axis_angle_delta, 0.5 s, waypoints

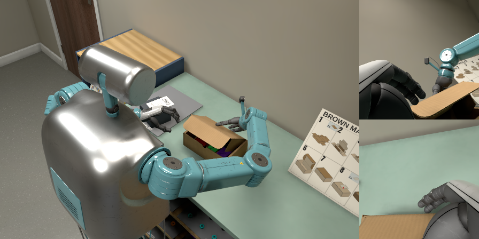R 570 -29 110, -35 78 -52, 75 -10 -65, 92, tips 15 -7 124, 21 100 125, 4 101 125. L 360 81 179, 45 -66 -60, -67 19 -71, 39, tips 15 -20 124, 21 -74 126, 4 -74 125. Base. Camera -326 -693 1146, 51 54 -67, 73 -69 0

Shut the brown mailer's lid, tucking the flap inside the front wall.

right gripper: 9.2; thumb: 0.0 -0.1 0.0; index: 0.0 0.1 0.0; middle: 0.0 0.0 0.0
left position: 1.8 -8.7 -0.6; rotation: 0.99 -0.04 0.11 9.7; gripper: 3.9; thumb: 0.0 0.0 0.0; index: 0.0 0.0 0.0; middle: 0.0 0.0 0.0
base: 0.0 0.0 0.0
